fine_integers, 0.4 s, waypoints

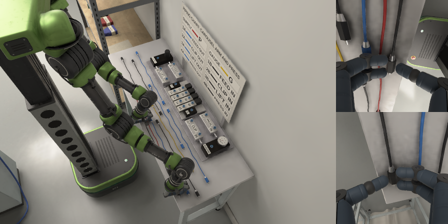R 311 -649 806, 14 -14 -98, 99 -5 15, 11, tips 0 -14 127, 12 14 129, -12 14 129. L 316 -187 806, 15 13 -98, -99 -2 -15, 12, tips 0 14 127, 12 -15 129, -12 -15 129. Base. Camera 108 -947 2105, 24 49 -84, 90 -43 0
31084,-64929,80574,21385,20178,66,1128,0,-1390,12679,1152,1448,12893,-1152,1448,12893,31623,-18655,80596,-21046,20514,-215,1177,0,1422,12723,1152,-1465,12916,-1151,-1464,12916,0,0,0

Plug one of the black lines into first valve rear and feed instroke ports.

30168,-64734,80338,21491,20332,-935,1680,0,-1731,12978,1151,1627,13046,-1151,1627,13046,29887,-18682,80295,-21173,20760,895,1693,0,1747,12991,1152,-1674,13083,-1152,-1674,13083,14,0,5
